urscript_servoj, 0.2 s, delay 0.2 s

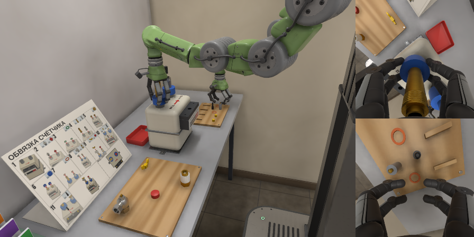R joints 37 27 -8 69 146 107 129, 456 -482 728, 0 0 -100, 94 -34 0, 33, tips 18 -25 130, 18 24 131, -18 24 130, -18 -24 131. L joints -22 33 39 30 134 127 -63, 612 -12 941, 1 2 -100, 77 -64 -1, 43, tips 18 30 146, 18 -29 146, -18 -30 146, -18 30 146. Torso joints 738. Base. Camera 147 891 1370, 35 -81 -46, -93 -36 -7
servoj([0.6465, 0.4741, -0.1431, 1.2064, 2.5461, 1.8621, 2.2507]) # right
rq_move(188) # right
set_thumb([0.018, -0.025, 0.130]) # right
set_index([0.018, 0.024, 0.131]) # right
set_middle([-0.018, 0.024, 0.130]) # right
set_ring([-0.018, -0.024, 0.131]) # right
servoj([-0.3814, 0.5754, 0.6847, 0.5183, 2.3346, 2.2213, -1.1037]) # left
rq_move(168) # left
set_thumb([0.018, 0.030, 0.146]) # left
set_index([0.018, -0.029, 0.146]) # left
set_middle([-0.018, -0.030, 0.146]) # left
set_ring([-0.018, 0.030, 0.146]) # left
set_torso([0.738])
set_base([0.000, 0.000, 0.0000])

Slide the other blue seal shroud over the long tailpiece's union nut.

servoj([0.6467, 0.4933, -0.1647, 1.1467, 2.5888, 1.7727, 2.2931]) # right
rq_move(199) # right
set_thumb([0.018, -0.020, 0.130]) # right
set_index([0.018, 0.020, 0.131]) # right
set_middle([-0.018, 0.020, 0.130]) # right
set_ring([-0.018, -0.020, 0.131]) # right
servoj([-0.3807, 0.5706, 0.6984, 0.5167, 2.3255, 2.2336, -1.1124]) # left
rq_move(144) # left
set_thumb([0.018, 0.038, 0.146]) # left
set_index([0.018, -0.038, 0.146]) # left
set_middle([-0.018, -0.037, 0.146]) # left
set_ring([-0.018, 0.038, 0.146]) # left
set_base([0.000, 0.000, -0.0001])
